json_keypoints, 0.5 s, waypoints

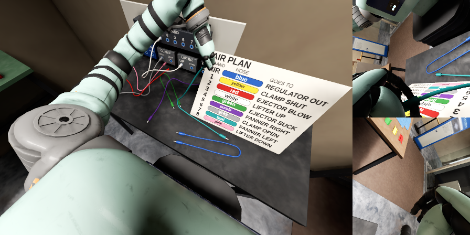R 356 -351 264, -30 17 -94, -50 -87 0, 12, tips 15 22 90, 14 57 92, 5 37 62. L 454 127 268, 33 -19 -93, 64 76 7, 2, tips 14 -28 90, 16 -48 91, 6 -38 53. Base. Head 30 56. Camera 101 35 536, 41 28 -87, 50 -87 -5
{"right": {"points": [391.7, -371.1, 377.0, 364.1, -336.8, 264.3, 348.1, -364.7, 264.3], "thumb": [14.7, 22.2, 90.1], "index": [14.2, 57.3, 91.7], "middle": [5.3, 36.6, 62.1]}, "left": {"points": [414.7, 149.3, 378.7, 461.0, 135.1, 268.4, 446.8, 118.1, 266.9], "thumb": [14.4, -27.8, 89.7], "index": [16.1, -47.6, 91.3], "middle": [5.6, -37.6, 53.0]}, "base": [0.0, 0.0, 0.000], "head": [0.522, 0.977]}

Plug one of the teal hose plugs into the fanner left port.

{"right": {"points": [391.7, -370.9, 377.1, 364.1, -336.6, 264.3, 348.0, -364.6, 264.3], "thumb": [14.4, 21.8, 90.7], "index": [14.3, 57.7, 91.0], "middle": [5.3, 36.7, 62.0]}, "left": {"points": [460.9, 224.1, 271.4, 515.9, 218.5, 164.5, 510.1, 199.4, 164.4], "thumb": [16.9, -42.9, 82.6], "index": [18.4, -32.6, 81.2], "middle": [5.6, -37.7, 53.0]}}
